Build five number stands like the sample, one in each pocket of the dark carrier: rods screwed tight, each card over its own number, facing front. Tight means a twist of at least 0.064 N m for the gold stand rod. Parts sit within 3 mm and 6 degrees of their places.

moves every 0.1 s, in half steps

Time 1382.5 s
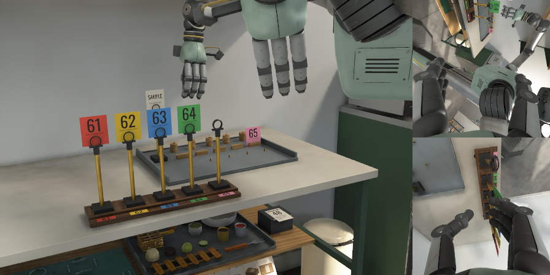C515 R486551567488599488537493407028t500476645i523522647m500522646r477523646e558467609 L525506407517547587492413549126t500576645i523426647m500426647r477426647e598453356

R522536580
R533538571501498502500
R541542569
R540542570503498501500
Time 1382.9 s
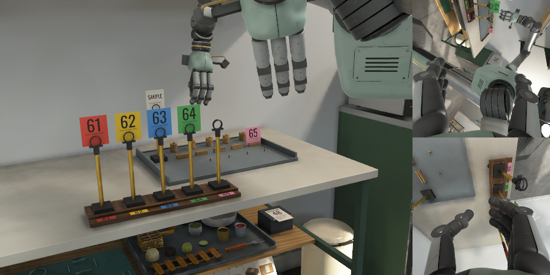C515 R491559583487599489538494408028t500476645i523522647m500522646r477523646e568472616 L525506407517547587492413549126t500576645i523426647m500426647r477426647e598452356

R540546570
R539546568503498501500e543522523
R541546567
R540544566
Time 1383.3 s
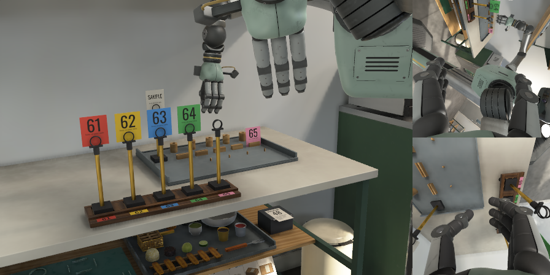C515 R499570598487599490540496408028t500476645i523522647m500522646r477523646e577477621 L525506407517547587492413549126t500576645i523426647m500426647r477426647e598452356

R542546567501498502500
R543546568
R541544567
R539544564502498499500
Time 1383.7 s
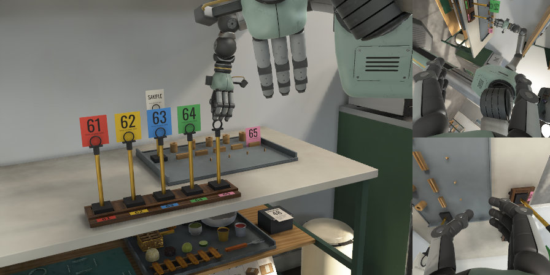C515 R508580613487599490541496409028t500476645i523522647m500522646r477523646e587483624 L525506407517547587492413549126t500576645i523426647m500426647r477426647e598452356

R540540566503498501500
R542534567
R549524572
R555516574
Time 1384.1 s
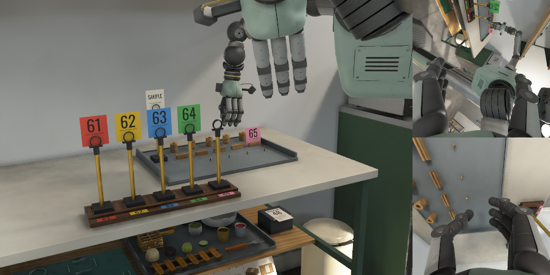C515 R517588627487599491542497409028t500476645i523522647m500522646r477523646e594487626 L525506407517547587492413549126t500576645i523426647m500426647r477426647e598452356

R554512572
R553512571503498501500
R550514570
R551518571
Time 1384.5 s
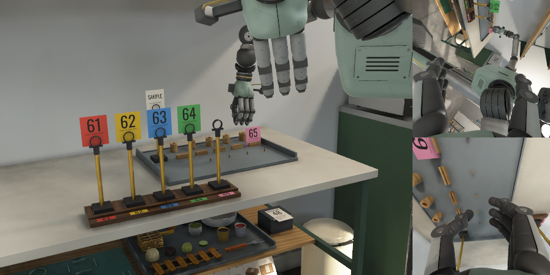C515 R529591643486599491543498410028t500476645i523522647m500522646r477523646e602489627 L525506407517547587492413549126t500576645i523426647m500426647r477426647e598452356

R549516570
R549516570
R549514572
R549512572503498501500
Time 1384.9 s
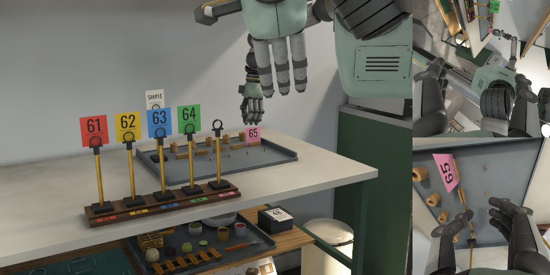C515 R539595659486599491543498410028t500476645i523522647m500522646r477523646e604491627 L525506407517547587492413549126t500576645i523426647m500426647r477426647e598452356

R541514574e487520499
R531520570
R514528562
R498530549
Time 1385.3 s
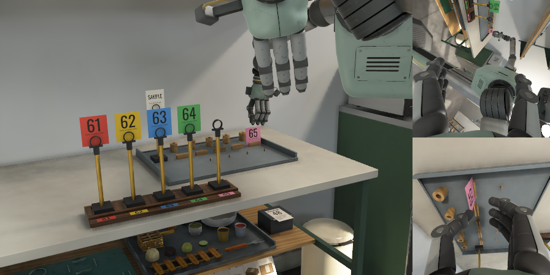C515 R546600674486599491543498410028t500476645i523522647m500522646r477523646e597496626 L525506407517547587492413549126t500576645i523426647m500426647r477426647e598452356

R496536530
R501540513
R505534502
R504528498
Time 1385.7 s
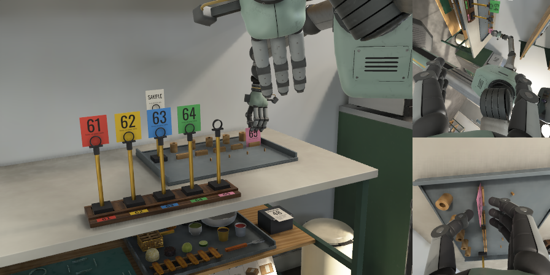C515 R545608679486599491544498410028t500476645i523522647m500522646r477523646e589502625 L525506407517547587492413549126t500576645i523426647m500426647r477426647e598452356

R504518498
R499508498
R499502498
hold
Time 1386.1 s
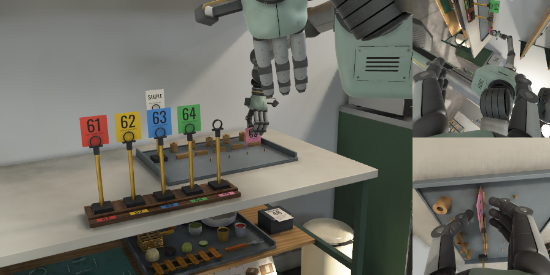C515 R545611679486599492543499410028t500476645i523522647m500522646r477523646e588504624 L525506407517547587492413549126t500576645i523426647m500426647r477426647e598452356

hold
hold
hold
hold
hold
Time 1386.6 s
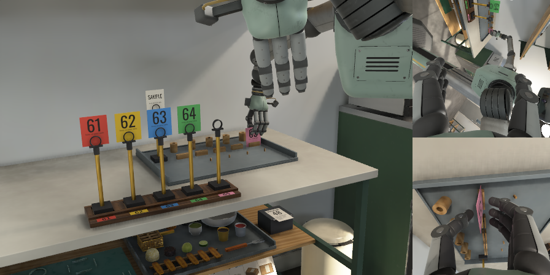C515 R545611679486599492543499410028t500476645i523522647m500522646r477523646e588504624 L525506407517547587492413549126t500576645i523426647m500426647r477426647e598452356

R500498496
hold
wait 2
Rt500503500i500496500m500498501r500497500
Rt500505500i500495500m500496501r500496500
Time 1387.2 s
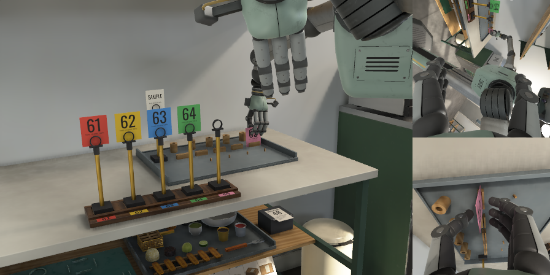C515 R545611678486599492543499410028t500476645i523522647m500522646r477522646e588503624 L525506407517547587492413549126t500576645i523426647m500426647r477426647e598452356

Ri500495500m500496500r500496500
Rt500505500i500495500m500494500r500496500
Rt500505500i500495500m500494500r500496500
Ri500495500m500495500r500496500
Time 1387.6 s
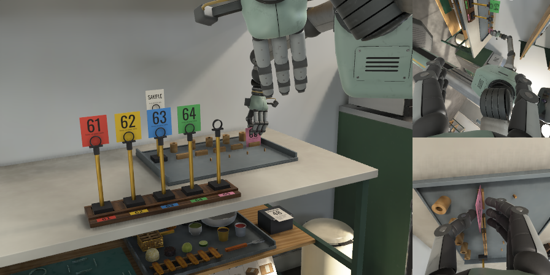C515 R545611678486599492543499410016t500482645i523516647m500516647r477517646e588503624 L525506407517547587492413549126t500576645i523426647m500426647r477426647e598452356

Rt500504500i500495500m500494500r500496500
Rt500504500i500495500m500494500r500495500
Rt500504500i500495500m500495500
Rt500504500i500494500m500494500r500495500
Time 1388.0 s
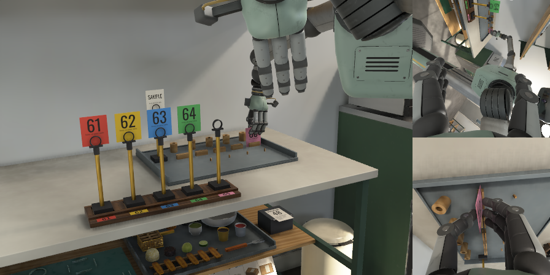C515 R545611678486599492543499410006t500486645i523510647m500510647r477512646e588503624 L525506407517547587492413549126t500576645i523426647m500426647r477426647e598452356

Rt500504500i500494500m500494500r500495500
Rt500504500r500495500
Rt500505500r500495500
Rt500502499i500498499m500498499r500500499
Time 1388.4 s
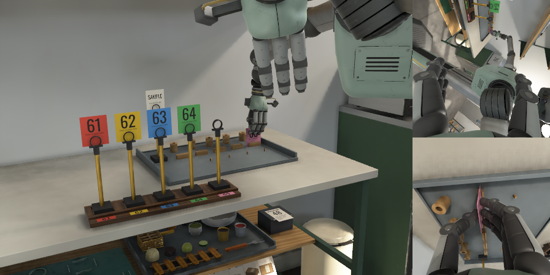C515 R545611678486599492543499410000t500489645i523506647m500506648r477507647e588503624 L525506407517547587492413549126t500576645i523426647m500426647r477426647e598452356

Rt500505498i500496498m500495498r500499499
Rt500509495i500494497m500493497r500497498
Rt500510495i500493497m500493497
Rt500510495i500493497m500492497r500496499
hold
R502494499
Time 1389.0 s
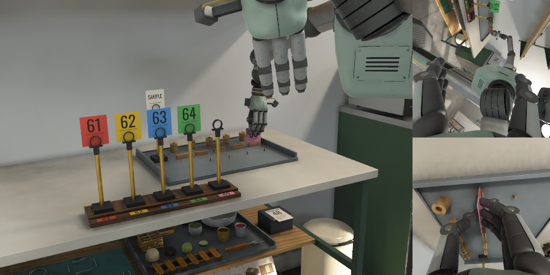C515 R545611678486599492543499410000t500491644i523505647m500505647r477506646e588503624 L525506407517547587492413549126t500576645i523426647m500426647r477426647e598452356

R502490499
R502484499
R503478497
R503468497
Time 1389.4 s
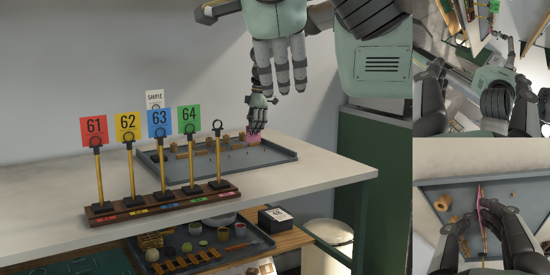C515 R545608678486599492543499410000t500490644i523504647m500505647r477506646e590502625 L525506407517547587492413549126t500576645i523426647m500426647r477426647e598452356

R500460496
R498458486
R498460470
R495462454497500499500
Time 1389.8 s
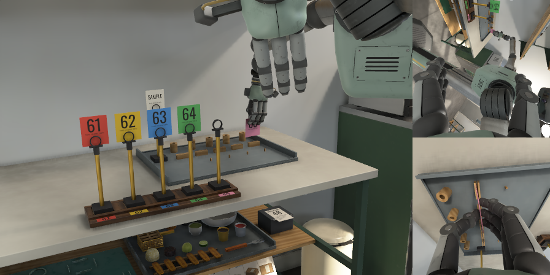C515 R544599674486599492543499410000t500491644i523504646m500505647r477506646e596496626 L525506407517547587492413549126t500576645i523426647m500426647r477426647e598452356

R490466439
R480470430497502499500
R473472424
R464472424497500499500
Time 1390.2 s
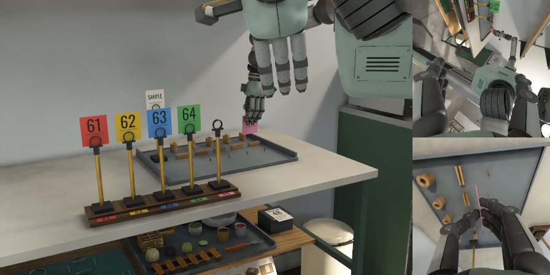C515 R539593659487599491542497409000t500491644i523504646m500505647r477506646e605493627 L525506407517547587492413549126t500576645i523426647m500426647r477426647e598452356

R460474424i500495498r500495497
R454476426e491488500
R451478428 Le502502499
R451480428497500499500e474490501
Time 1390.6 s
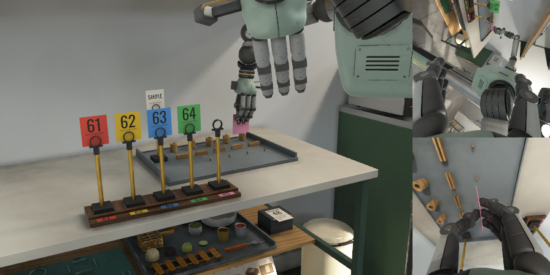C515 R529588644487599490543497410000t500491644i523504647m500505647r477506645e604491627 L525506407517547587492413549126t500576645i523426647m500426647r477426647e598452356

R454480426
R454476424
R460478428
R456478430498500501500
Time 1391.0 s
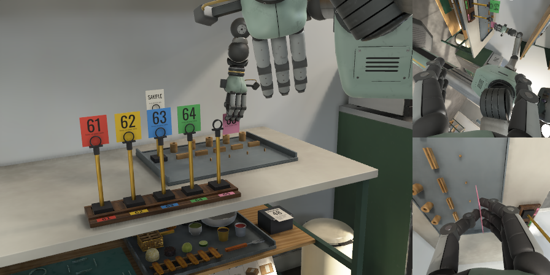C515 R519584628487599489542496410000t500491644i523504647m500505647r477506645e598490626 L525506407517547587492413549126t500576645i523426647m500426647r477426647e598452356

R454478431
R459474431497500499500e461484495
R464466428
R474460431
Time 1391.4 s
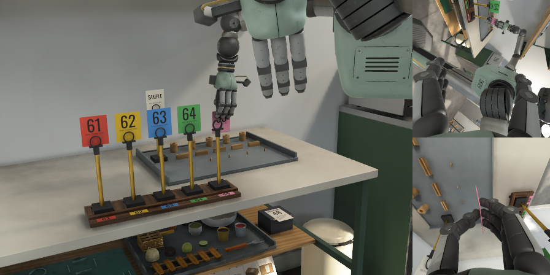C515 R510578613488599488542494410000t500491644i523504647m500505647r477506645e590487625 L525506407517547587492413549126t500576645i523426647m500426647r477426647e598452356

R484454428
R486450429
R490450432
R488450433497500499500e474468490
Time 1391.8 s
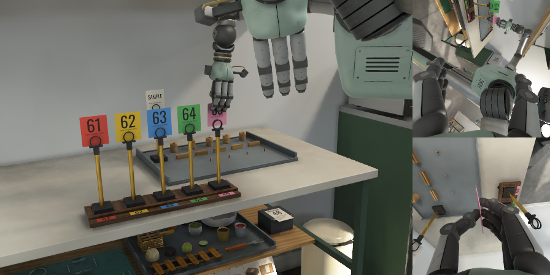C515 R507567598488599488542494409000t500491644i523504647m500505647r477506645e585484624 L525506407517547587492413549126t500576645i523426647m500426647r477426647e598452356

R485448432e468454486
R485444432e466448482
R485442432497500499500
R490450432e469458479
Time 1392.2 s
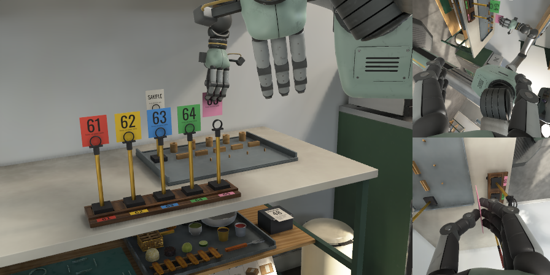C515 R503556583488598487542493409000t500491644i523504647m500505647r477506645e579474621 L525506407517547587492413549126t500576645i523426647m500426647r477426647e598452356

R494460433e471454478
R502472436
R512484438
R517496444
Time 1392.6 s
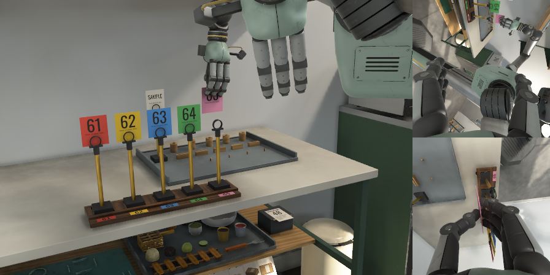C515 R504551569488598487542493409000t500491644i523504647m500505647r477506645e573467617 L525506407517547587492413549126t500576645i523426647m500426647r477426647e598452356

R517500453
R515502460t500509496i500495498m500492496r500496498
R511502467
R507500477
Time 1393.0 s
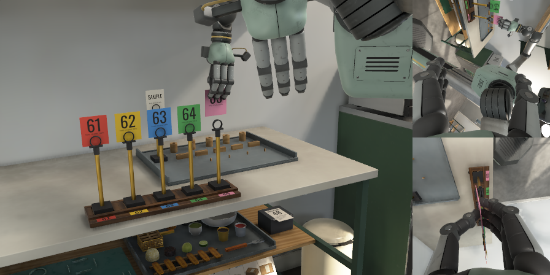C515 R506551561488598487542493409000t500491644i523504647m500504647r477506645e571467616 L525506407517547587492413549126t500576645i523426647m500426647r477426647e598452356

R507500486
R506500493e498492495
hold
hold
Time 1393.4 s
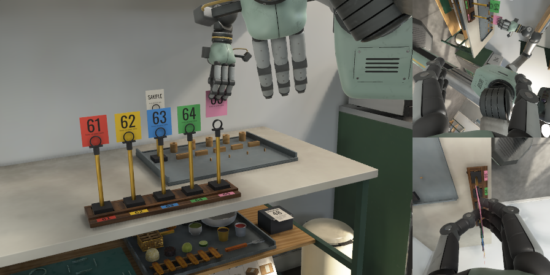C515 R506551559488598487542493409000t500491644i523504647m500504647r477506645e570466615 L525506407517547587492413549126t500576645i523426647m500426647r477426647e598453356

R503498501
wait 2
R503498501500502500500
hold
R503500501
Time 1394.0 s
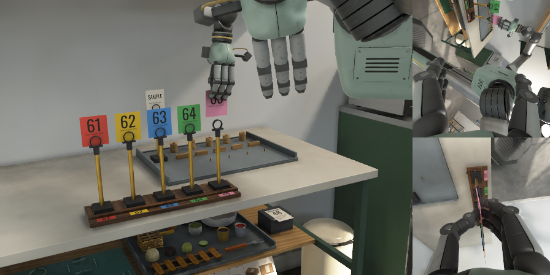C515 R506551559488598487541493409000t500491644i523504647m500504647r477506645e570466615 L525506407517547587492413549126t500576645i523426647m500426647r477426647e598453356

R504504500497500499500
R505506502495502498500
R504504505495502498500
R503502503495502498500
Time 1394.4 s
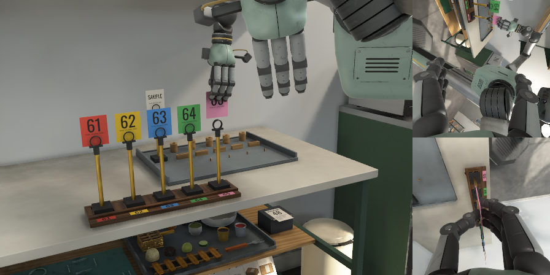C515 R506552560489598484540490409000t500491644i523504647m500504647r477506645e571467616 L525506407517547587492413549126t500576645i523426647m500426647r477426647e598453356

R505502502
hold
R503500501
hold
hold
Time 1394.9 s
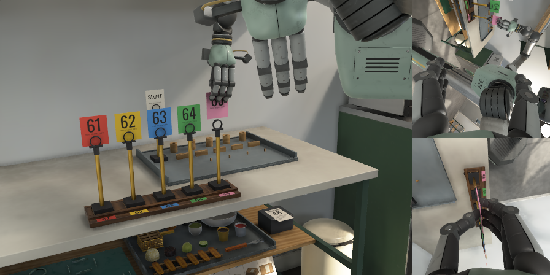C515 R507553560490598483540488409000t500491644i523504647m500504647r477506645e571468616 L525506407517547587492413549126t500576645i523426647m500426647r477426647e598453356

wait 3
R505498502
hold
R503500503
hold
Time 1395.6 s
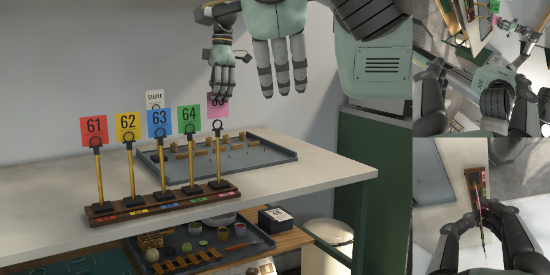C515 R507553560490598483540488409000t500491644i523504647m500504647r477506645e571468616 L525506407517547587492413549126t500576645i523426647m500426647r477426647e598453356

hold
R502498499
R498500496
R499502498
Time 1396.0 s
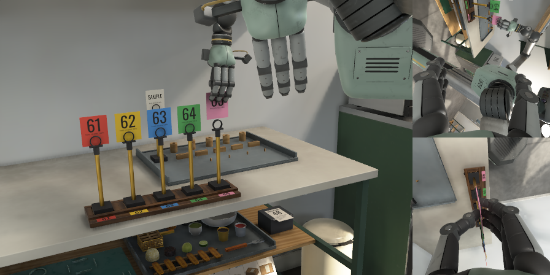C515 R506553560490598483540488409000t500491644i523504647m500504647r477506645e571468616 L525506407517547587492413549126t500576645i523426647m500426647r477426647e598453356

R502506499
R503508501
R503512501
R503514501
